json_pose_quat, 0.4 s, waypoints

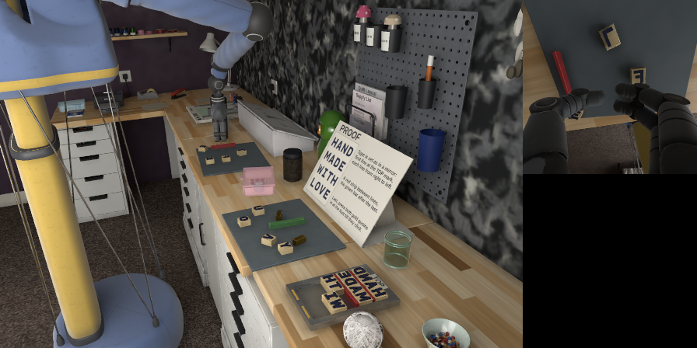R 606 118 832, 1 3 -100, -41 -91 -3, 13, tips 0 -18 158, 15 17 160, -15 17 160. Base. Camera -36 -1573 1460, 41 82 -41, 89 -46 -4
{"arm": {"position": [0.606, 0.118, 0.832], "rotation": [0.016, -0.977, 0.212, -0.002], "gripper": 0.013, "thumb": [0.000, -0.018, 0.158], "index": [0.015, 0.017, 0.160], "middle": [-0.015, 0.017, 0.160]}, "base": [0.000, 0.000, 0.000]}

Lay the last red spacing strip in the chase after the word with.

{"arm": {"position": [0.618, 0.217, 0.812], "rotation": [0.001, -0.990, 0.143, -0.002], "gripper": 0.012}}
